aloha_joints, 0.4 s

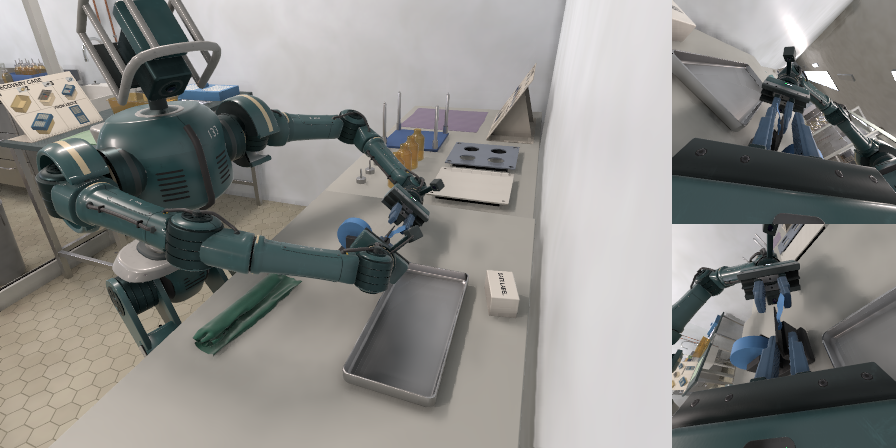R joints 83 -8 -107 34 -6 72 -63, 489 188 948, -44 84 -32, 80 20 -57, 14. L joints 61 73 -85 92 13 53 -81, 491 244 976, 37 -93 6, -73 -24 64, 24. Torso joints 353. Base. Camera 933 -485 1440, -57 67 -48, 77 63 -5
[1.069, 1.269, -1.477, 1.612, 0.229, 0.919, -1.411, 0.22, 1.452, -0.142, -1.863, 0.595, -0.108, 1.261, -1.094, 0.13, 0.353, 0.000, 0.000, 0.000]

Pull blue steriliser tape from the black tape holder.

[1.069, 1.268, -1.477, 1.611, 0.229, 0.920, -1.411, 0.22, 1.451, -0.143, -1.863, 0.604, -0.111, 1.245, -1.093, 0.12, 0.353, 0.000, 0.000, 0.000]
